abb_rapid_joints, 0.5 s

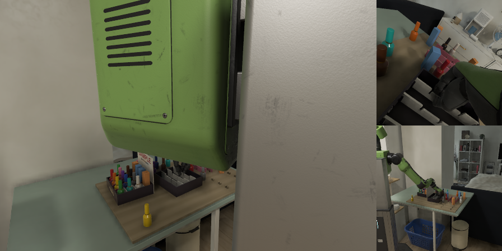R joints 4 38 77 -90 101, 380 -545 871, 0 -3 -100, -28 -96 2, 0, tips 15 39 125, 24 54 125, 6 53 126, -10 42 59. Torso joints 838. Base. Camera -97 233 1310, 48 -85 -22, -87 -49 0
MoveAbsJ [4.4,37.9,76.7,-89.8,100.6], vmax, fine, tool0;
g_MoveTo 0.0;
Set_thumb [14.7,39.1,124.6];
Set_index [23.5,54.1,125.1];
Set_middle [6.3,53.1,125.5];
Set_ring [-10.0,42.0,58.5];
Set_torso [838.1];
Set_base [0.0,0.0,0.0];

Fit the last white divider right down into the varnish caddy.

MoveAbsJ [4.5,37.8,76.3,-89.5,100.6], vmax, fine, tool0;
Set_thumb [14.7,43.1,123.6];
Set_index [23.4,51.8,124.2];
Set_middle [6.3,52.1,125.5];
Set_ring [-10.0,42.0,58.6];
Set_torso [836.5];
